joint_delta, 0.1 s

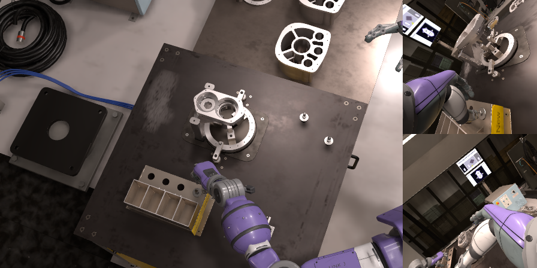R joints 94 32 -28 102 -92 55 -124, 597 -2 398, -20 94 -27, 97 23 7, 96, tips 15 -12 123, 21 106 124, 4 106 125, -13 107 122. L joints 63 83 -32 86 61 -40 2, 554 588 121, 5 37 -93, -100 5 -4, 31, tips 15 -22 124, 23 -69 125, 6 -69 125, -10 -40 65. Torso joints 180. Camera 27 602 1774, 38 -4 -92, -39 -92 -12

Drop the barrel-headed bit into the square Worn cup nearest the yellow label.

L492515504598471487531504t500500500i500497500m500498500r500500500
